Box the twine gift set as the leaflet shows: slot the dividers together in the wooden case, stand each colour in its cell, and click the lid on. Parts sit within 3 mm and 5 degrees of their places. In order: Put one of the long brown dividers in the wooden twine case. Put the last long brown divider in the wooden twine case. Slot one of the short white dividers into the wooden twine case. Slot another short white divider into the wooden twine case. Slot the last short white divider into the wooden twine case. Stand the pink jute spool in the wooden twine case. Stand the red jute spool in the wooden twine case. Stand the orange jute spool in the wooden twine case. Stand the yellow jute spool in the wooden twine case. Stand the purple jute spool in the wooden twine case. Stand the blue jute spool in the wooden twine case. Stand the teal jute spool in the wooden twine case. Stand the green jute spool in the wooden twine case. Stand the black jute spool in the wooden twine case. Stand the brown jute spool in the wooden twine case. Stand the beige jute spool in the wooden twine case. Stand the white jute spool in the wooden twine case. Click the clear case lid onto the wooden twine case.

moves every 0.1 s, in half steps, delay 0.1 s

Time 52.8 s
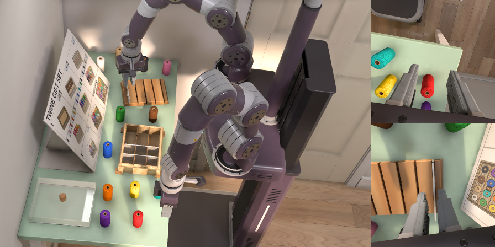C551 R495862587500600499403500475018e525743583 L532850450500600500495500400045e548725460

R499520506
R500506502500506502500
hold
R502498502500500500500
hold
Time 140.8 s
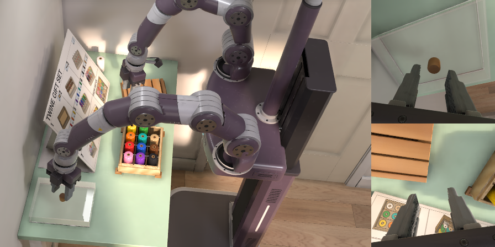C551 R493857576493600495546499411045e533741578 L450862464491599487585500447040e509760474

R441500604505516495500
R439500604505518495500
R439498604504518497500
R441498604504516497500
R444500597505516497500
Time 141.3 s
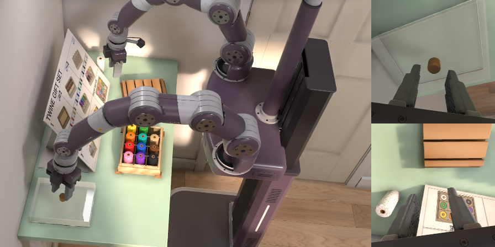C551 R477857602497600497533498406045e524751592 L450862464491599487585500447040e509760474

R449502590505514497500
R462508565504512497500
R479516539502510500500
R493512516
hold
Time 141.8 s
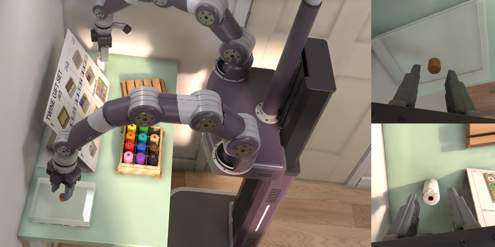C551 R467859619500600499523499403045e519761599 L450862464491599487585500447040e509760474

R500498500502500500500
R502498500
hold
R502502500
R500514498
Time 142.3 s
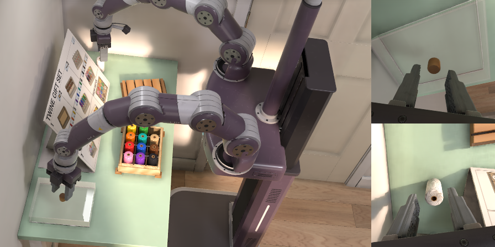C551 R467859619501600500522500403045e519761599 L450862464491599487585500447040e509760474

R500528498
R502534498
R502530500
R502518500
hold
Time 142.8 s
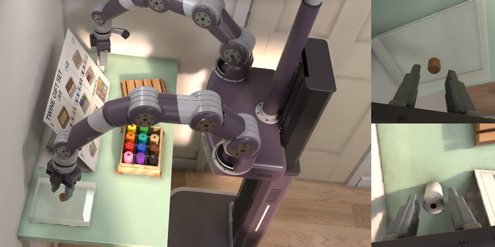C551 R467866619501600500522500403045e517766599 L450862464491599487585500447040e509760474

hold
R502496500500500502460
R502498500500500502460
R502498500500500500469
hold
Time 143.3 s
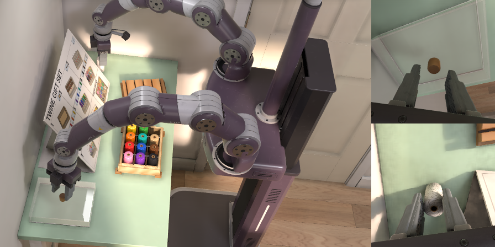C551 R467867619500600500522500403030e517766599 L450862464491599487585500447040e509760474

R502494500
R502472498500498500500
R505446495500496500500
R513420483500490500500
R524408469500486500500
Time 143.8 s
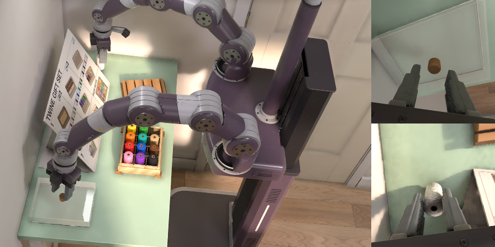C551 R467860618500600500524500403030e520759598 L450862464492599487585500447040e509760474

R540418445500482500500
R554442424500482498500
R562470412500482498500
R565486407498484498500
R568496405498484498500
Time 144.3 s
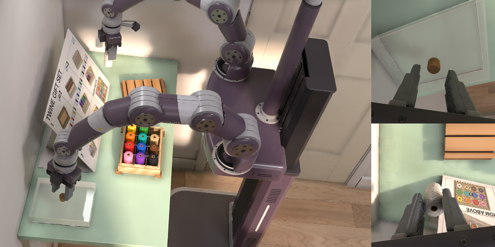C551 R479845601499600501539501408030e531741587 L450862464492599487585500447040e508760474

R568498405498484498500
R568498405500484498500
R568498405498486498500
R568498405498486498500
R568498405498486498500
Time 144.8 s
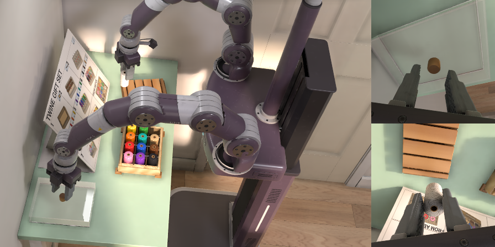C551 R494845580499600501550501413030e539734576 L450862464492599487585500447040e508760474

R570498404498484498500
R570498404498484498500
R570500404498486498500
R568500405498486498500
R565504409498488498500
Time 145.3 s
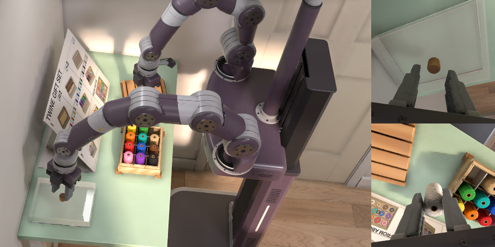C551 R514845553499600501561502421030e551729562 L450862464492599487585500447040e508760474

R559508421497488496500
R542516445498488498500
R524520469498490498500
R512514487
hold
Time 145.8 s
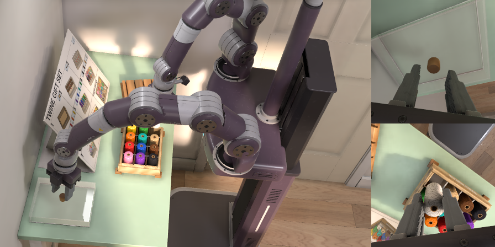C551 R524848539500600501569501427030e552730555 L450862464491599487585500447040e508760474

hold
hold
R500510500
R500526498
R500544498
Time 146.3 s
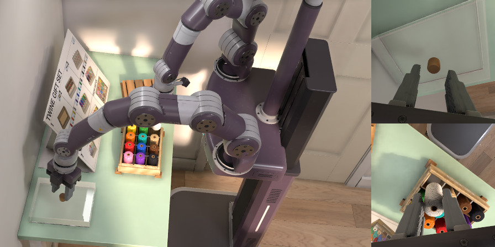C551 R524849538500600501569500427030e552731555 L450862464491599487585500447040e508760474

R500558500 L502500502
R502558502 L505512503
R502550502 L505526505
R502534502 L505532503
R502522500 L502528502
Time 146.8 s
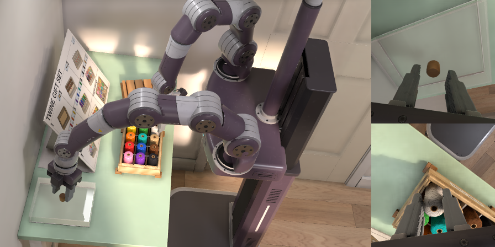C551 R524863538501600501569500427030e544740550 L450865464492599487585500447040e508762475

R502510502498500500500 L502516502
R502502502 L502504502
hold
R502502502500500500515 L502498500500500500460
R502500502500500500513
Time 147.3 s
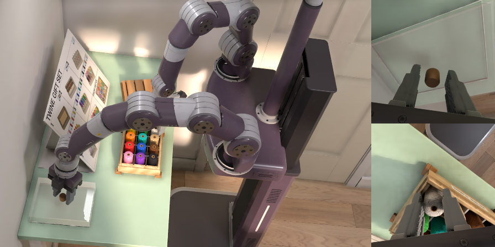C551 R524866538500600500569500427030e542742549 L451869465491599487585500447040e507765475

hold
hold
hold
R502498500
hold
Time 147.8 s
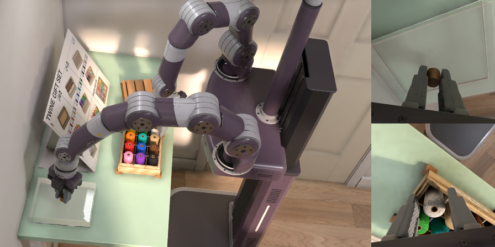C551 R524866538500600500569500427044e542743549 L451869464492599487585500447021e507765474

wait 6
L503496504
hold
hold
hold
R502478502 L500470502
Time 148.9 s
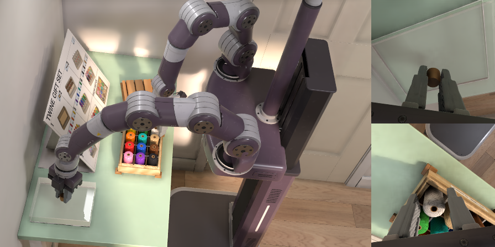C551 R524866538500600500569500427043e542743549 L451869465492599487585500447021e507765475

R503458504500502500505 L502442502500504500500
R502454520500512500500 L504416501500516500500
R502466542500522500500 L513406502498530500500
R501478573500528500500 L531418504498538500500
R502486600502530500500 L556442507500540498500
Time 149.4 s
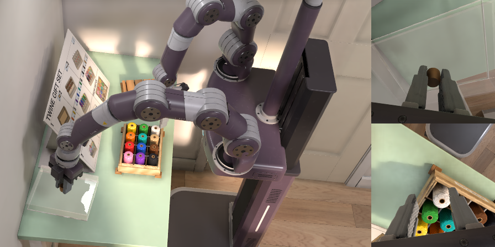C551 R524857544500600499561499421048e546736554 L452852465489599488576501435021e512754475

R501492614502534500500 L584468510500540498500
R501494616502538500503 L602486510500538498500
R501494618502540500500 L612496510500540498500
R501492618502540502494 L612498510500540498500
R501494618504540501500 L607498515500540498500
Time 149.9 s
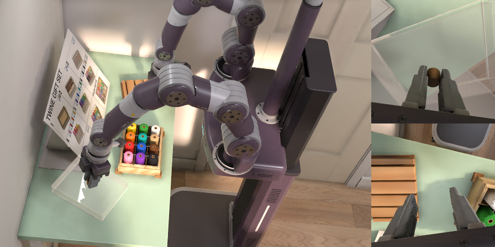C551 R523855575500600498529498404045e547733575 L478847467485599493545501411021e529735474

R503494618504538499500 L600498523500540498500
R502496612504536499500 L591498535500540498500
R500496602504534499500 L581498547500540498500
R501496575504526499500 L567500560500540498500
R504496550504516499500 L555500572500540498500
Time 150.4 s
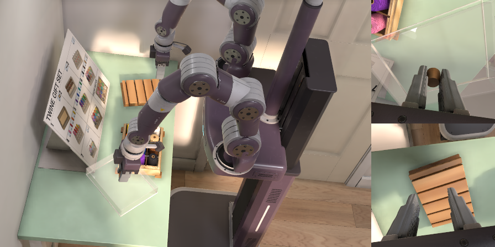C551 R523854599500600498501498400045e548733588 L498847475484599497514500401021e539729477

R503498526504508499500 L544500587502540498500
L534498599502540500500
L526498607502540500500
L523498612502540500500
L521500614502542500500
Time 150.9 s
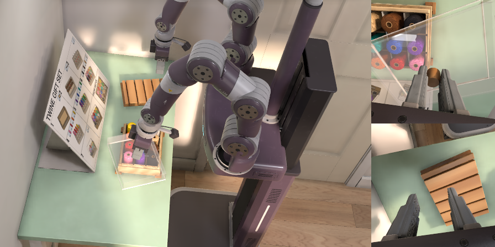C551 R523854603501600500496500400045e548733591 L507847502485599503476499403021e545727490

L521502612502542500500
L518518590502538500500
L513534563502534500500
L508542531502522500500
L504538511
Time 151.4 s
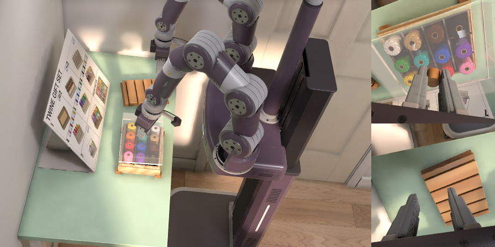C551 R523854604501600500496500400045e548733591 L511853521487599508447499415021e542732502

L502522502
R502498498
hold
hold
hold
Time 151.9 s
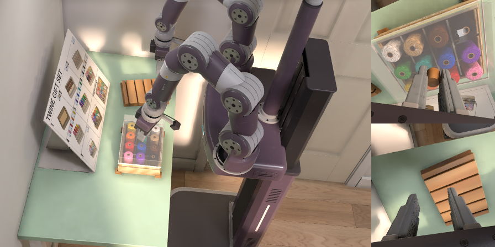C551 R523854604501600500496500400045e548733591 L511856522487599508447500415021e540734503

hold
R502498498 L502500498
L501500496
hold
R502498498
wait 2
L502500500
L502504500
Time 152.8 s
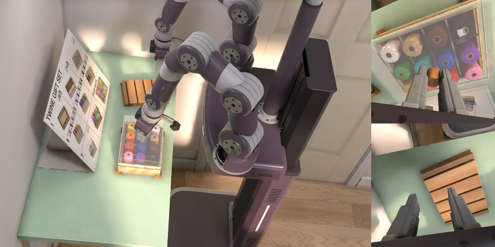C551 R523854603501600500496500400045e548733591 L511856521487599508447500415021e540735503

L502508500
L502510500
L502510500
L502510498
L502508498
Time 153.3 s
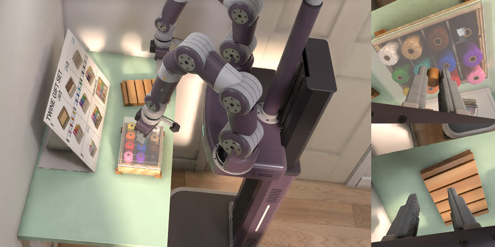C551 R523854603501600500496500400045e548733591 L511859522487599508447500415021e538737504

L504512497
L502516498
L502520498
Le478512513
L502514500
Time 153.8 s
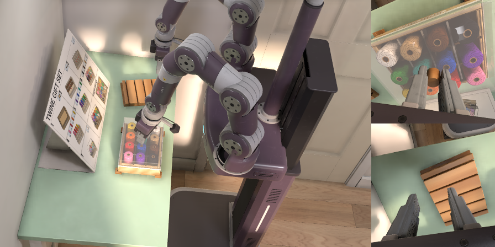C551 R524854603500600500496500400045e548733591 L511860521486599508447500415021e538737504

L504510499500500498500
L504504499
L504500499
L504494499
L504492499
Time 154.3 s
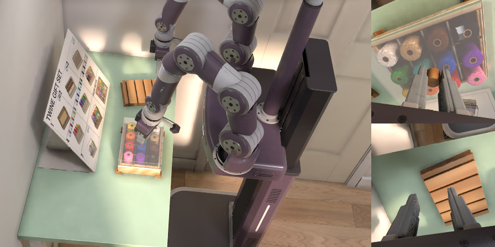C551 R523854603501600500496500400045e548733591 L511860521486599508447500415021e538737504

hold
hold
L504496499
L502498500500500500519
L502500500
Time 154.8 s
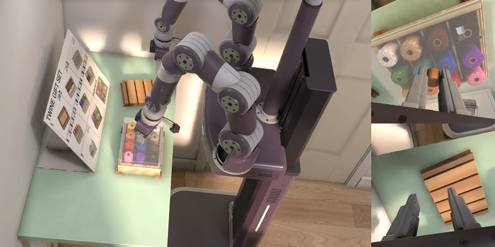C551 R523854603501600500496500400045e548733591 L511859521486599508447500415021e538736504

hold
L504500499
L502494500
L502474500
L503450493500500500506
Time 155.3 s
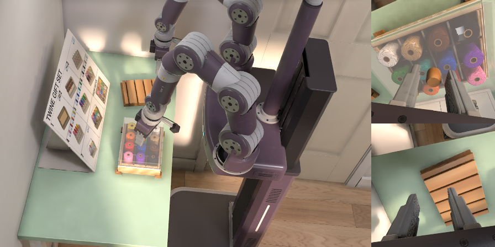C551 R523854603501600500496500400045e548733591 L511859522487599508447500415040e539735504

L504436471
L503436444
L503450416
L503464393
L503474383
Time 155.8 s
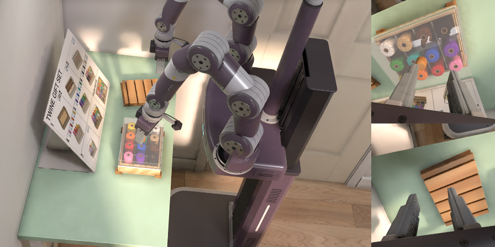C551 R523854603501600500496500400045e548733591 L511844509486599509447500415046e548725490

L505476383
L504478389
L504480397
L505486422
L504492448
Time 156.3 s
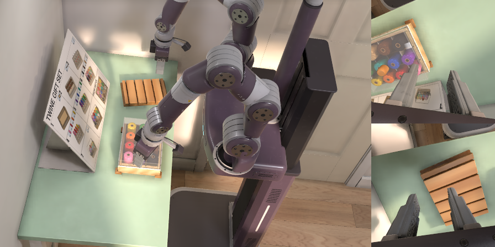C551 R523854603501600500496500400045e548733591 L511839484486599510446501416046e555722478

L503496473
hold
hold
hold
hold
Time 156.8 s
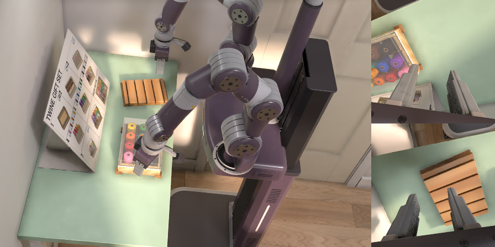C551 R523854603501600500496500400045e548733591 L511837478487599509447500415046e556722476

hold
hold
hold
hold
hold
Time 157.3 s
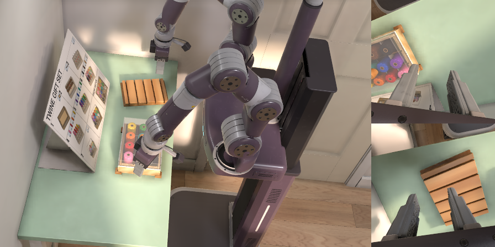C551 R523854603501600500496500400045e548733591 L511838478487599509447500415046e556722476

hold
hold
hold
